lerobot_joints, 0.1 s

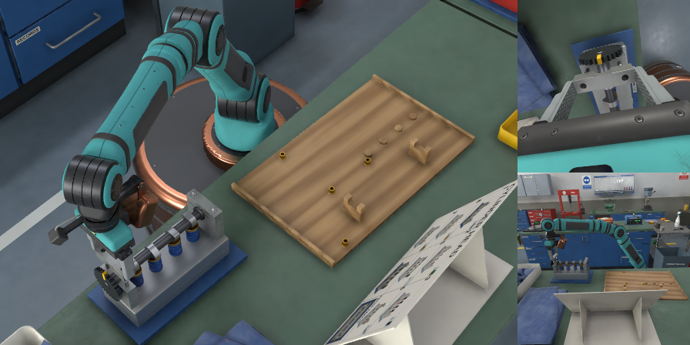R joints 80 29 52 0 99 -150, 217 -848 193, 0 0 -100, -94 34 0, 86. Camera 888 -1549 1533, -29 57 -77, 90 43 -2
{"j1.pos": 79.6, "j2.pos": 28.5, "j3.pos": 52.4, "j4.pos": 0.0, "j5.pos": 98.7, "j6.pos": -149.9, "grip.pos": 78}

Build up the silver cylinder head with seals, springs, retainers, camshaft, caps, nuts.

{"j1.pos": 79.6, "j2.pos": 28.5, "j3.pos": 52.8, "j4.pos": 0.0, "j5.pos": 98.4, "j6.pos": -149.9, "grip.pos": 69}
